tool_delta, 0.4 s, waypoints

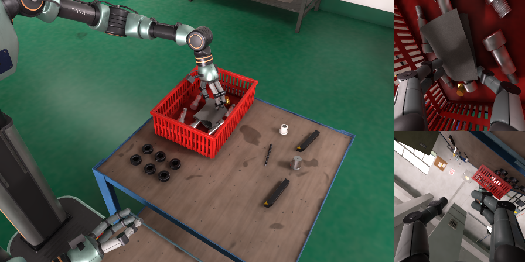R -154 680 365, 74 0 67, -53 62 58, 45, tips 0 -31 146, 12 30 147, -12 31 147. L 58 779 889, 21 92 -33, -50 39 77, 62, tips 0 40 145, 12 -39 147, -12 -39 147. Camera 1788, 0 72 69, 100 0 0

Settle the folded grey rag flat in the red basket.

R499500500500500500501t500500500i500501500m500500500 L507488487505506514501t500500500i500500500m500500500
